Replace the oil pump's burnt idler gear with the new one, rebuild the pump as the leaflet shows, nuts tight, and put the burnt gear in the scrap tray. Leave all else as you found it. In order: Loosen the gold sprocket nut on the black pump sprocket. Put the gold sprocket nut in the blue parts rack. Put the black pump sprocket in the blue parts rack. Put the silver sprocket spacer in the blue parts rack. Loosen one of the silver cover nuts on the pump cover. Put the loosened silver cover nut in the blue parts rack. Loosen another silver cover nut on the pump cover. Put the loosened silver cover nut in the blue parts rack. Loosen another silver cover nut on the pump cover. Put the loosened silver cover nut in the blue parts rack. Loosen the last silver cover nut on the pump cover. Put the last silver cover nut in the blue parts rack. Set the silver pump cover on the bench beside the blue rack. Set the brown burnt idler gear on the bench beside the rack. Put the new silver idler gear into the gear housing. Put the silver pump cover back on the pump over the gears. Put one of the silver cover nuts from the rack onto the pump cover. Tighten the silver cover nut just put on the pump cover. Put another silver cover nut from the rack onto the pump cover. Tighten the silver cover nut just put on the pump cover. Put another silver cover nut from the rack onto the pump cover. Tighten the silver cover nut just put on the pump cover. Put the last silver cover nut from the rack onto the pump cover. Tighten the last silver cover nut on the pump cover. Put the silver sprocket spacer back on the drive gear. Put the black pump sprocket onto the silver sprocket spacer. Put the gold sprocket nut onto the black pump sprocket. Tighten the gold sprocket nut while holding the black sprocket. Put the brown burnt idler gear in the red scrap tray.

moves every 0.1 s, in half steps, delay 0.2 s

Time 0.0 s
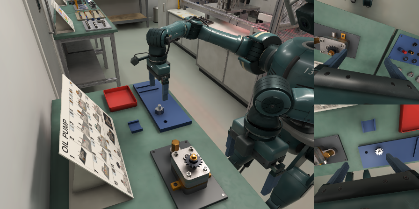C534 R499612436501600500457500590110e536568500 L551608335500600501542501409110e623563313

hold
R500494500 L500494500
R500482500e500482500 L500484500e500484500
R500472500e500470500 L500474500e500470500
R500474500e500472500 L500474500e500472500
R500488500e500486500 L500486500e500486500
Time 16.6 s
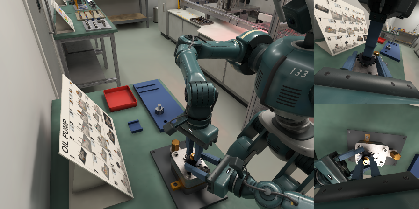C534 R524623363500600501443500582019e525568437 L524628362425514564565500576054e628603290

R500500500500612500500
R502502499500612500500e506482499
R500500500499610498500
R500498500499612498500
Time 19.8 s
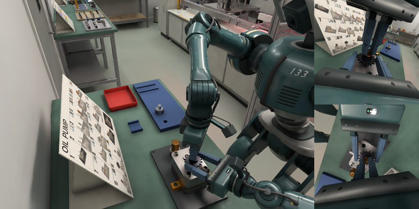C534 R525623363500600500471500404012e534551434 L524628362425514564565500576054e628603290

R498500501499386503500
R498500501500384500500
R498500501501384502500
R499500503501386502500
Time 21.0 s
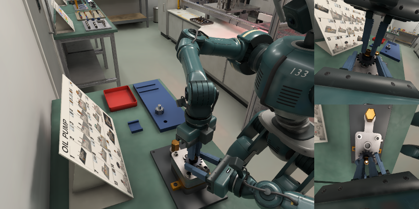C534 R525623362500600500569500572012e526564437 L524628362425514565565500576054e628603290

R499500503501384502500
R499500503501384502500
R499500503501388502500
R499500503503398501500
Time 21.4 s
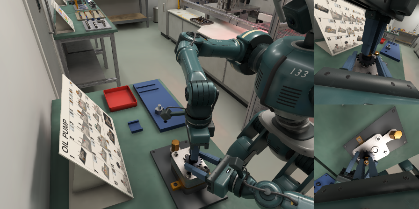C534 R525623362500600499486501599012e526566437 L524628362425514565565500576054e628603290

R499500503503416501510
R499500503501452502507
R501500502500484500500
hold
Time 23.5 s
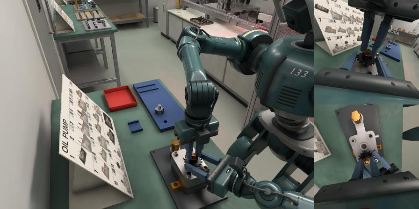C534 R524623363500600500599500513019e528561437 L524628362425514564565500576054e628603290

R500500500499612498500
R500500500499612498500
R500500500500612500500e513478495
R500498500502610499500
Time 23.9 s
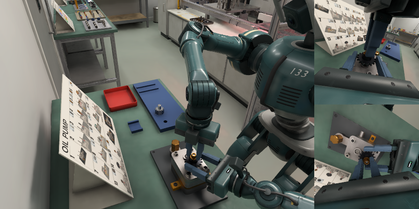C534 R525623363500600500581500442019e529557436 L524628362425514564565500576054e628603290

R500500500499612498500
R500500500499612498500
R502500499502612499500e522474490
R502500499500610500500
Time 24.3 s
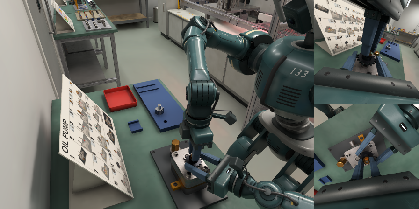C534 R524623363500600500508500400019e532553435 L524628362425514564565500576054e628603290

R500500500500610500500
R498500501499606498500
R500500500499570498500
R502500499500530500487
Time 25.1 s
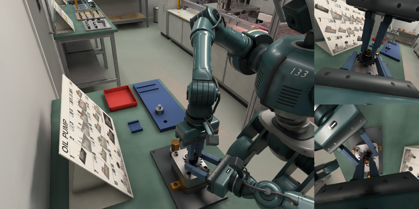C534 R524623363500600499410500457014e538546433 L524628362425514564565500576054e628603290

R500500500500450500500
R501500502501406502500
R501500502501388502500
R500500500500384500500
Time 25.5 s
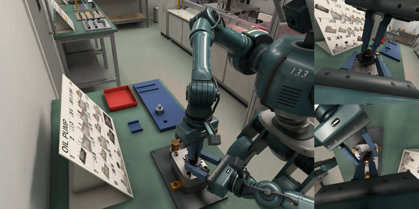C534 R524623363500600500418500442012e537547433 L524628362425514564565500576054e628603290

R498500501500386500500
R498500501501384502500
R498500501501384502500
R498500501500384500500
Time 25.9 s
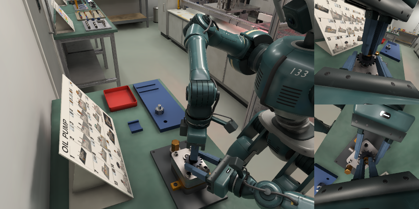C534 R525623363500600500492500400012e533552435 L524628362425514564565500576054e628603290

R498500501500386500500
R498500501499384503500e493512504
R498500501499384503500
R498500501501384502500
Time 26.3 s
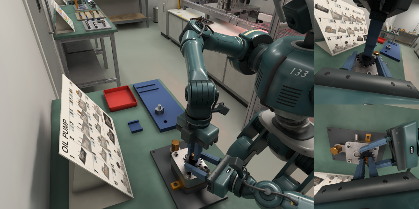C534 R525623363501600500573500432012e529557436 L524628362425514564565500576054e628603290

R498500501501384502500
R498500501500384500500
R499500503500384500500
R499500503501384502500
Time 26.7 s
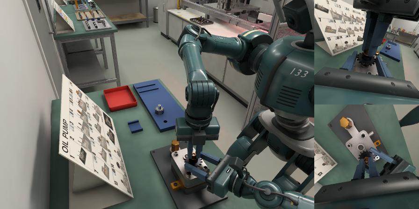C534 R525623363500600500599500514012e528561437 L524628362425514564565500576054e628603290

R499500503501384502500
R499500503501384502500
R499500503501386502500
R499500503501384502500
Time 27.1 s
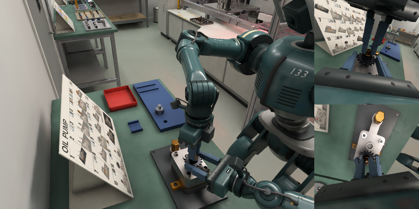C534 R525623362500600500551500586012e526565437 L524628362425514565565500576054e628603290

R499500503501384502500e498504501
R499500503501386502500
R499500503501398502500
R499500503503416501510
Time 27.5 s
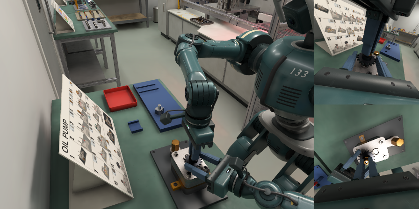C534 R525623362500600499455501589012e525568437 L524628362425514565565500576054e628603290

R499500503503452501507
hold
R501500502500498500500
hold
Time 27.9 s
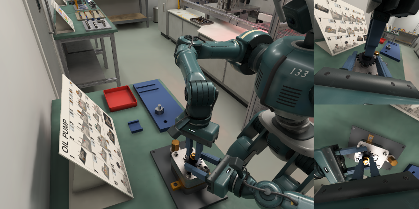C534 R524623363500600500418500557019e525569437 L524628362425514564565500576054e628603290

hold
hold
R500500500500548500500
R500500500500596500500
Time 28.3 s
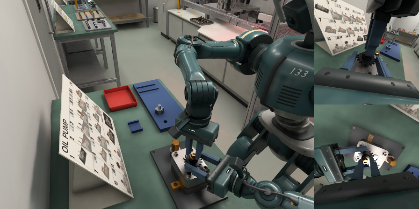C534 R524623363500600500417500556019e525569438 L524628362425514564565500576054e628603290

R502500499499610498500
R499500498499610498500
R499500498502612499500e507484496
R500500500502614499500
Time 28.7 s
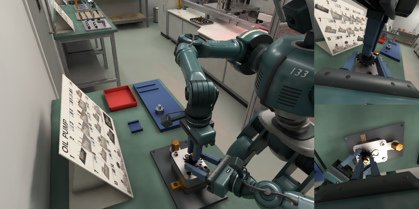C534 R525623363500600499471500596019e525568438 L524628362425514564565500576054e628603290

R500498500499612498500
R500500500499610498500
R500500500500612500500
R502500499500612500500e508478498
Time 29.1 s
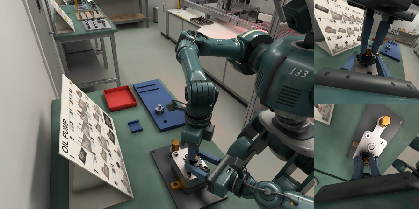C534 R524623363500600500554500584019e526565437 L524628362425514564565500576054e628603290

R502500499499612498500
R500498500499614498500
R500500500500612500500
R500500500502610499500
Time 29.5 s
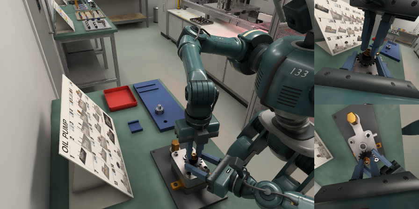C534 R525623363500600500599500513019e528561437 L524628362425514564565500576054e628603290

R500500500499610498500e510480497
R500500500500614500500
R502500499500612500500
R502500499499612498500
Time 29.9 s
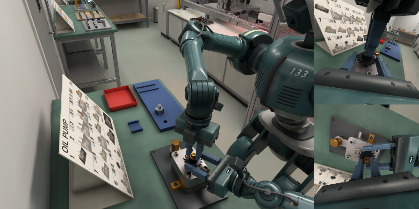C534 R524623363500600500575500433019e529557436 L524628362425514564565500576054e628603290

R500500500499610498500
R500500500502610499500e519474494
R502500499502612499500
R500498500500610500500
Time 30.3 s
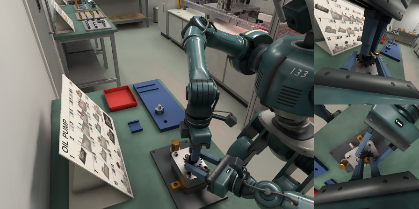C534 R524623363500600500498500400019e532553435 L524628362425514564565500576054e628603290

R500500500499612498500
R501500502499606498500
R500500500500572500500
R500500500500532500487
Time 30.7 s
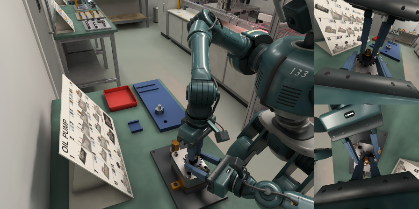C534 R524623363500600500417500444019e537547433 L524628362425514564565500576054e628603290

hold
hold
hold
R500500500500492500500
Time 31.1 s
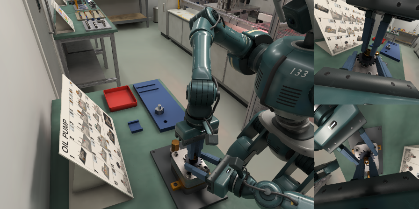C534 R524622363500600500410500456012e538546433 L524628362425514564565500576054e628603290

R500500500500452500500
R500500500500406500500
R500500500501386502500
R500500500501386502500
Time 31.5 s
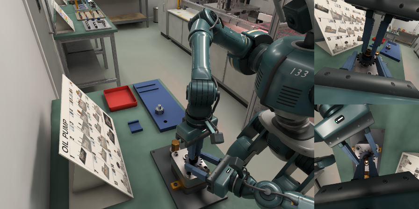C534 R524623363500600500424500434012e537547433 L524628362425514564565500576054e628603290

R498500501500386500500
R498500501500384500500
R498500501498384501500
R498500501499384503500
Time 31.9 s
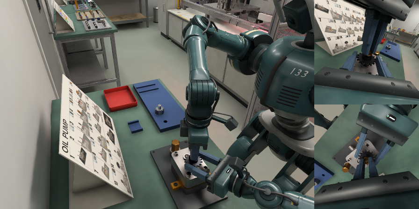C534 R525623363500600500503500400012e532553435 L524628362425514564565500576054e628603290

R498500501501386502500e494512501
R498500501501386502500 L500500500500500500521
R499500503501384502500
R499500503500382500500
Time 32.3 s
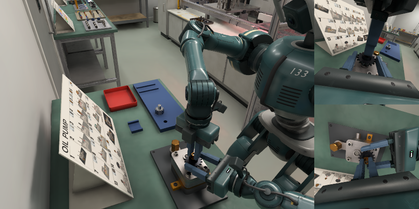C534 R525622363500600500580500440012e530557436 L524628362425514564565500576055e628603290

R499500503501384502500
R499500503501386502500
R499500503501384502500
R499500503501384502500 L504500498
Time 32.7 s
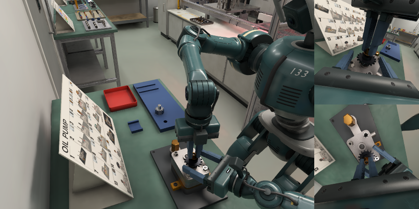C534 R525622363500600500597500525012e528561437 L524628362425514564565500576075e628603290

R499500503501384502500 L517498486
R499500503501384502500 L533494473
R499500503503384501500 L549490460e560470492
R499500503503384501500 L557490450e570460494
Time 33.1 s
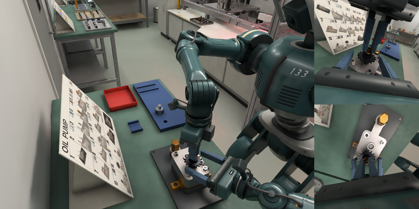C534 R525622362500600499541501591012e526565437 L526627360425514564565500576075e630602290

R499500503501386502500 L561488448
R499500503501386502500 L561488448
R499500503501384502500 L562490450
R499500503501392502500 L560490451
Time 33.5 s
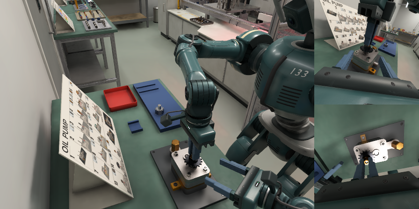C534 R525622362500600499455501589012e525568437 L539625349425514564565500576075e645595289

R499500503503430501500 L547492461
R499500503502472499500 L533494473
R499494503 L520496482
R499488503 L512498489
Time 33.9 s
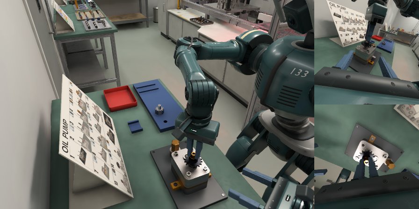C534 R525622362500600500410500543012e525570437 L551623339425514564565500576075e660588291

R499490503501500502500
L502500499
hold
hold
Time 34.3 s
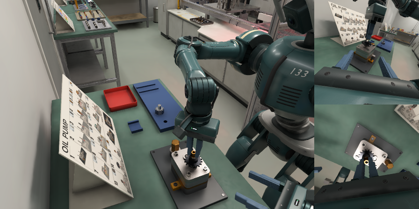C534 R525620363500600500409500542012e525570437 L553622337425514564565500576075e663586292

R499484503500502500500
R498466513500504500500
R495462544500510500500e488472541
R491468578500520500500e476472577
